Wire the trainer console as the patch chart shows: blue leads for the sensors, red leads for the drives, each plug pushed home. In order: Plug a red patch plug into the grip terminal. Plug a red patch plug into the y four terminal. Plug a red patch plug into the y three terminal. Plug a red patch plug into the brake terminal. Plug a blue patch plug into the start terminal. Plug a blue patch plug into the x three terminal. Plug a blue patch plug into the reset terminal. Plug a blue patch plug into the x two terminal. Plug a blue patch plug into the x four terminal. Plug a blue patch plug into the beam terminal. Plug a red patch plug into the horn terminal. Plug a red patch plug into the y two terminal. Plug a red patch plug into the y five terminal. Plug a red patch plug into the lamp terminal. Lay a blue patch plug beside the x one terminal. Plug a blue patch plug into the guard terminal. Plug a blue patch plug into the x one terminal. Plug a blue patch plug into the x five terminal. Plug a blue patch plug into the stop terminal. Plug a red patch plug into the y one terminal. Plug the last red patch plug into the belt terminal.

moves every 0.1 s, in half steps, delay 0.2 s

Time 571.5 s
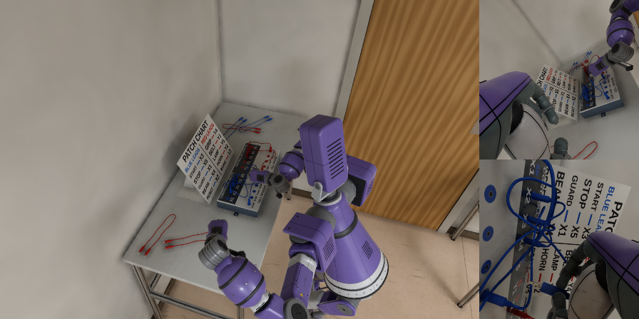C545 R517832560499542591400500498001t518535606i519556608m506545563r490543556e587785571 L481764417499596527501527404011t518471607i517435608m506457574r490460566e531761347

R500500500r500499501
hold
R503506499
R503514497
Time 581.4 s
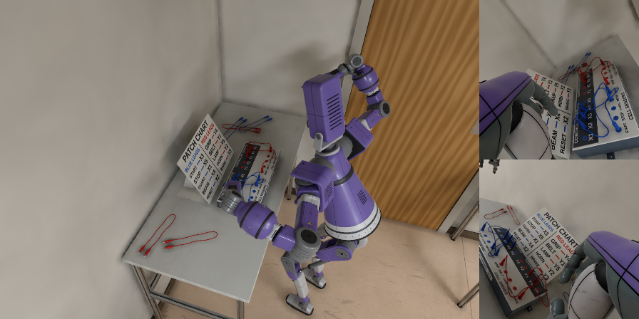C545 R607764637474596492407473474011t517528606i518565608m506544574r490540566e679779619 L492789484499596526501526404047t515496623i515411624m506457574r490460566e551765410

hold
hold
hold
L477506505499490497500
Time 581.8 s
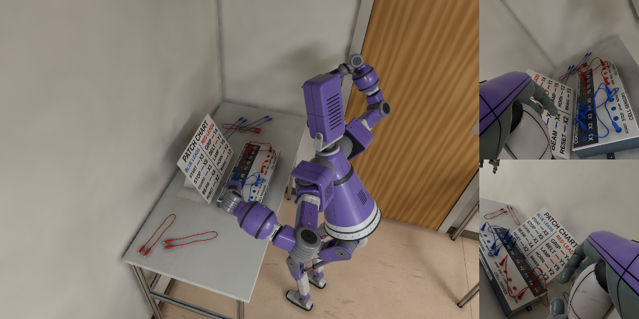C545 R607763636474596493407473474011t517528606i518565608m506544574r490540566e679779620 L492789483499596527500527404047t515496623i515411624m506457574r490460566e551765411

L449512508499476497500
L418520510498456493500
L401522513497438490500
L401522513498430489500
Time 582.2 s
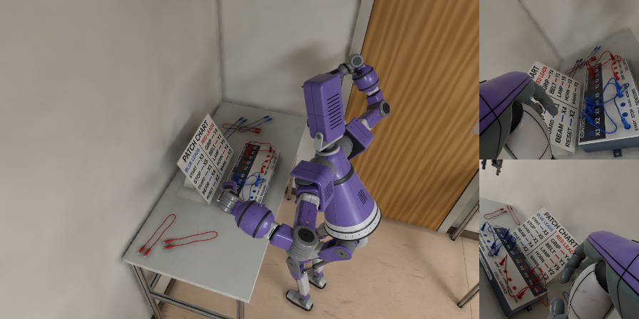C545 R608763636474596493407473474011t517528606i518565608m506544574r490540566e679779620 L486791485498597526512526404047t516496623i515411624m506457574r490460566e549764412

L407520513499426489500
L416520510501426490500
L423518508503426491500
L425516502503426491500
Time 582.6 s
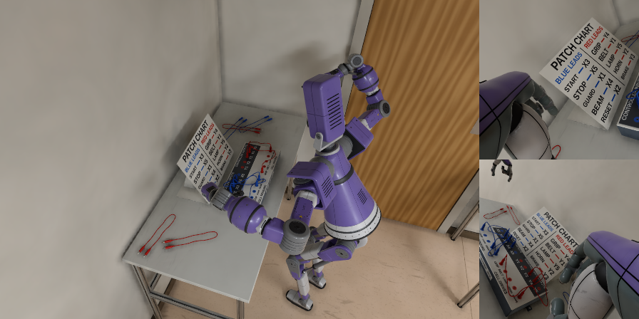C545 R607763636474596493407473474011t517528606i518565608m506544574r490540566e679779620 L466796487495597523558521421047t516496623i515411624m506457574r490460566e542758414

L428516501505424491500
L431518498506426494500
L437518498508430494500
L441518495510430495500
